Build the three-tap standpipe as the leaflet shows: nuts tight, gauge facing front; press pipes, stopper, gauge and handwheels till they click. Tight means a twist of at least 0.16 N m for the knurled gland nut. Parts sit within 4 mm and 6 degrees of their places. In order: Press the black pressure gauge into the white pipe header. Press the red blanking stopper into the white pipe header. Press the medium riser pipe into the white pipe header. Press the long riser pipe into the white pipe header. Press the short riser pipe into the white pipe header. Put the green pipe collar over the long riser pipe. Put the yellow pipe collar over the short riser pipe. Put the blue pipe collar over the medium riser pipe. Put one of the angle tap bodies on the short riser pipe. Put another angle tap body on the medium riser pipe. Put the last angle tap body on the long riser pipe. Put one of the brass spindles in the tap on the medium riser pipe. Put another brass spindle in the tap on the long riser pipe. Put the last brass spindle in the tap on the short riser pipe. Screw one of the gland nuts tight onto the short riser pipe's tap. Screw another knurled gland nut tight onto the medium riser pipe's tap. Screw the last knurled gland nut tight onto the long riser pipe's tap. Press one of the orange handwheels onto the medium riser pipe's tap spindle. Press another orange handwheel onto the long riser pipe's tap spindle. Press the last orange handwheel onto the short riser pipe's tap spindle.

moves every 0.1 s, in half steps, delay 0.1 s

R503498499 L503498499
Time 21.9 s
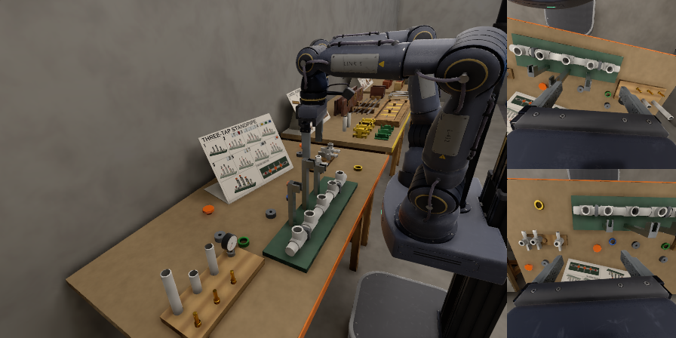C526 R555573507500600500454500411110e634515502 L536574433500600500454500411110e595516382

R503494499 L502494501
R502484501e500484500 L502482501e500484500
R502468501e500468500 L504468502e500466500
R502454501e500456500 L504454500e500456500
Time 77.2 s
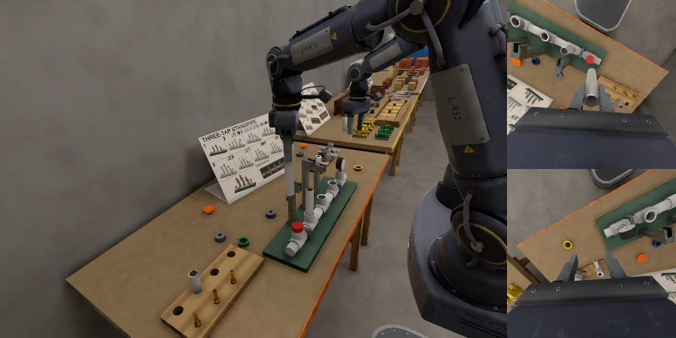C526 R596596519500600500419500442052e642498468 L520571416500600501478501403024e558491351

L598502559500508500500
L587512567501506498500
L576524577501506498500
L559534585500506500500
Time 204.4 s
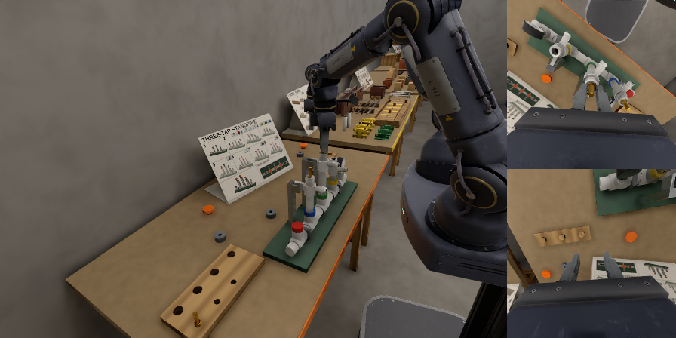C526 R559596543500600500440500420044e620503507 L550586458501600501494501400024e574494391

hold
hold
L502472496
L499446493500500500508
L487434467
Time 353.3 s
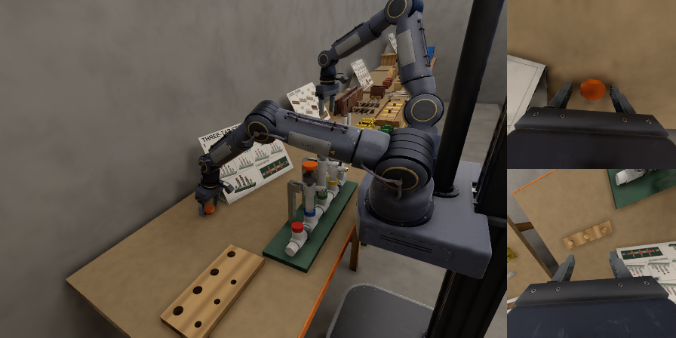C526 R576586561500600500424500435064e625490510 L441651477479597515445500417072e504550428

L503498499500500500464
hold
hold
L501498498
hold
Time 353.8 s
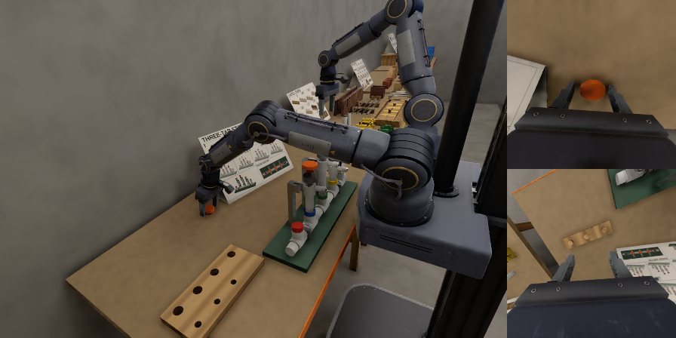C526 R576586561500600500424500435064e625490510 L441651477479597515445500417057e504550428

hold
hold
hold
L508472497
L519444498
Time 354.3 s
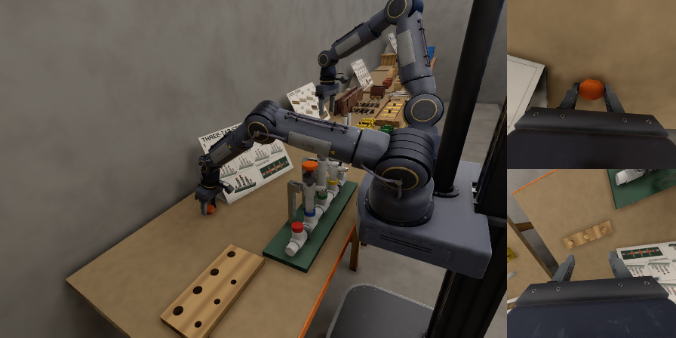C526 R576586561500600500424500435064e625490510 L441651477479597515445500417046e504550428

L543422499499500497500
L567420495496500494500
L582420496495500493500
L589424499495500493500
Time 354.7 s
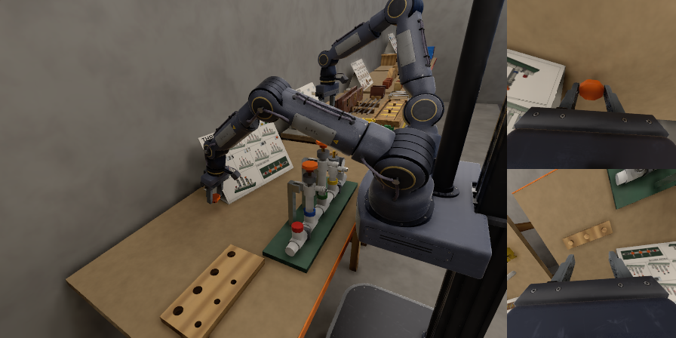C526 R576586561500600500424500435064e625490510 L451636477481597514445501417046e509535426

L592428503496502494500
L593432506496502494500
L596436505496502494500
L596438505495504496500
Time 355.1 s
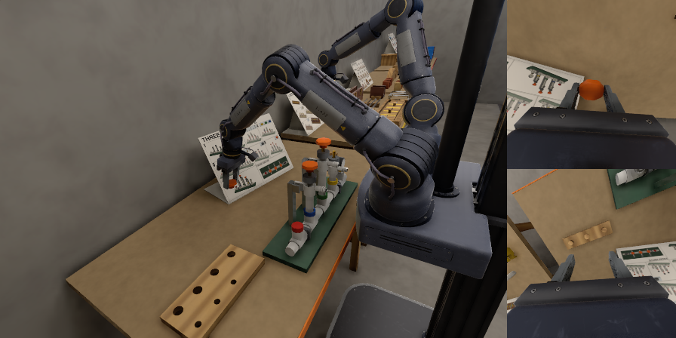C526 R576586561500600500424500435064e625490510 L470622478485598511444501417046e519517425

L596438505497506496500
L594442504499506497500
L596440505499506497500
L598438505498506499500
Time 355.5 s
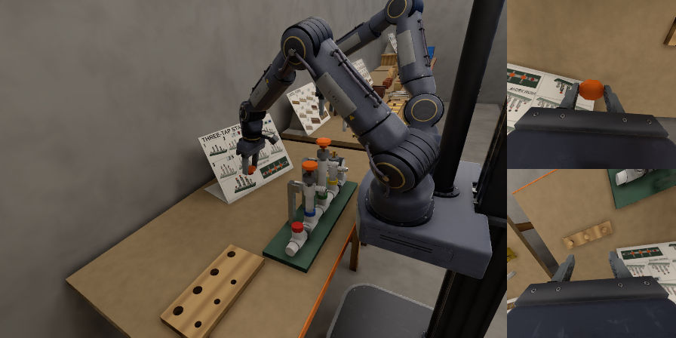C526 R577586561500600500424500435064e625490511 L489609479487599510441501419046e530504422

L600438505498506499500
L602442501500506500500
L602446501
L604450502502502501500
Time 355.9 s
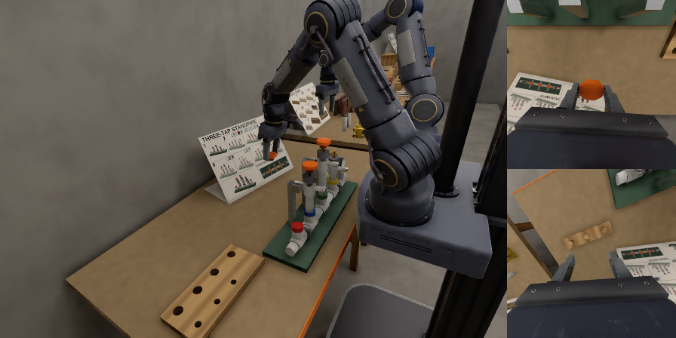C526 R576586561500600500424500435064e625491511 L510597479487599511438500422046e542495416

L604458502502500501500
L607462499503498504500
L609466500503496504500
L612470504505494504500
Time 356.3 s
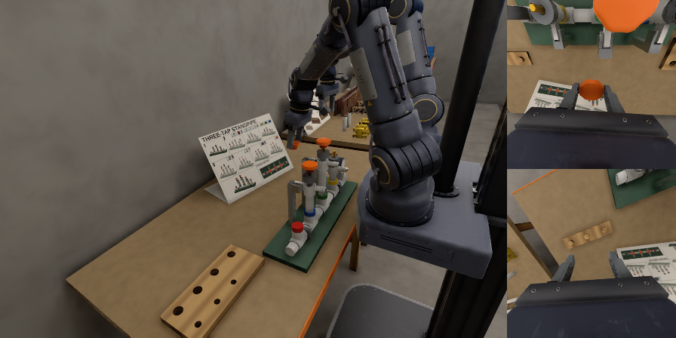C526 R576586561500600500424500435064e625491511 L531589480485598512438500421046e554488410

L609474504505492504500
L607480504505492504500
L606498503503492504500
L597520503503494504500
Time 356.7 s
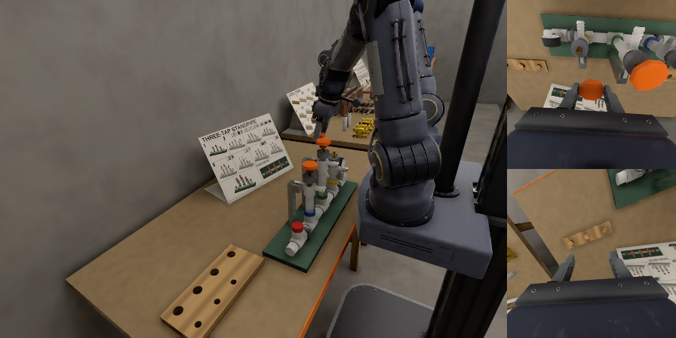C526 R577586561500600500424500435064e625491511 L554584481481597514443501418046e564485407

L561540499501496503500
L526546497502498501500
L504532495
hold
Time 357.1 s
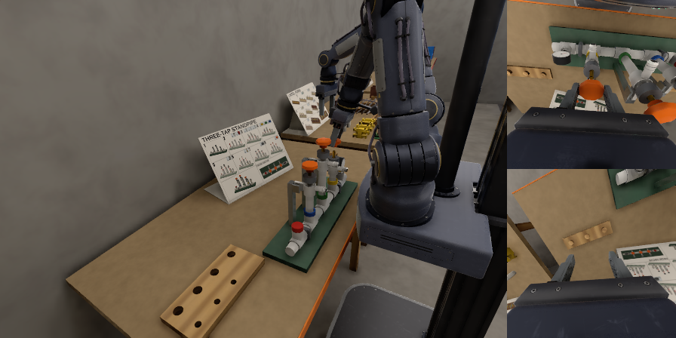C526 R577586561500600500424500435064e624491511 L564592481479597514445500417046e571485412

hold
hold
hold
L501502498
L502506496
